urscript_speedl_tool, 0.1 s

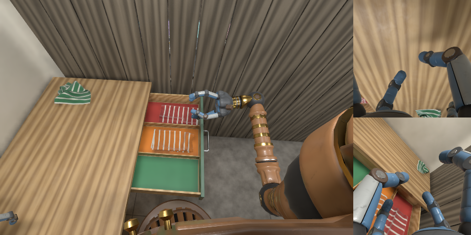R 84 669 493, -99 14 -4, -4 0 100, 49, tips 0 -22 179, 80 0 179, 0 47 180, -80 0 179. L -626 740 5, 2 99 14, -78 10 -62, 44, tips 0 32 179, 146 0 158, 0 -32 179, -146 0 158. Base. Head -15 57. Camera 1738, 0 84 54, 100 0 0

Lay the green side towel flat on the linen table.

speedl(in_tool([0.000, 0.000, 0.000, 0.00, 0.00, 0.00]), a=5) # right
rq_move(193) # right
set_thumb([0.000, 0.000, 0.000]) # right
set_index([0.000, 0.000, 0.000]) # right
set_middle([0.000, -0.010, -0.002]) # right
set_ring([0.000, 0.000, 0.000]) # right
speedl(in_tool([0.000, 0.000, 0.000, 0.00, 0.00, 0.00]), a=5) # left
rq_move(198) # left
set_thumb([0.000, 0.000, 0.000]) # left
set_index([0.000, 0.000, 0.000]) # left
set_middle([0.000, 0.000, 0.000]) # left
set_ring([0.000, 0.000, 0.000]) # left
set_base([0.000, 0.000, -0.39])
set_head([0.00, 0.00])
